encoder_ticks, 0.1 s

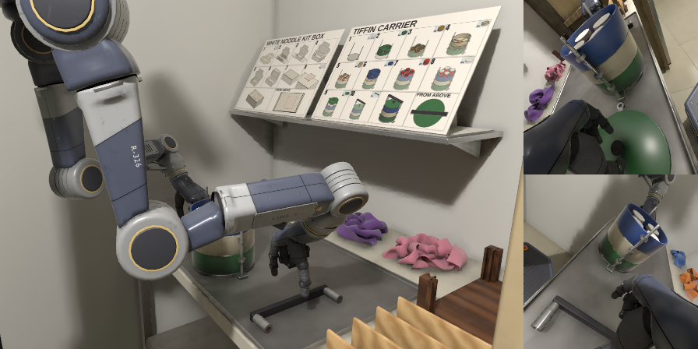R joints 26 17 -12 78 40 -101 -98, 416 -199 865, 0 0 -100, 0 100 0, 54, tips 15 -1 125, 15 95 126, 6 43 74, -10 40 66, -22 39 60. L joints -9 10 41 83 30 -96 -97, 400 238 842, -1 0 -100, -38 92 0, 25, tips 15 -19 125, 15 -74 125, 6 -43 74, -10 -41 66, -22 -39 59. Torso joints 703. Base. Camera -9 -741 1240, 54 81 -23, 83 -55 0
2339,2239,1910,2933,2504,894,929,54,15,-1,125,15,95,126,6,43,74,-10,40,66,-22,39,60,1946,2164,2512,2991,2391,954,950,25,15,-19,125,15,-74,125,6,-43,74,-10,-41,66,-22,-39,59,703,0,0,2048

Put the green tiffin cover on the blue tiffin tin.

2339,2239,1910,2933,2505,894,929,55,15,0,125,15,94,126,6,44,74,-10,40,65,-21,39,60,1949,2161,2511,2968,2392,975,935,24,15,-19,125,15,-74,125,6,-43,74,-10,-41,66,-22,-39,59,704,0,0,2048
